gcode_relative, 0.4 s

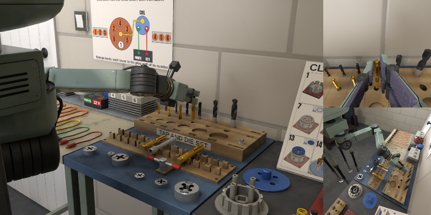R 832 45 128, 93 -2 -36, -2 -100 0, 11. Base. Camera -40 -521 416, 75 59 -30, 62 -78 1

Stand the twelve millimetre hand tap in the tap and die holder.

G91 G1 X0.2 Y0.5 Z-3.8 A0.0 B0.0 C0.0 S0.0
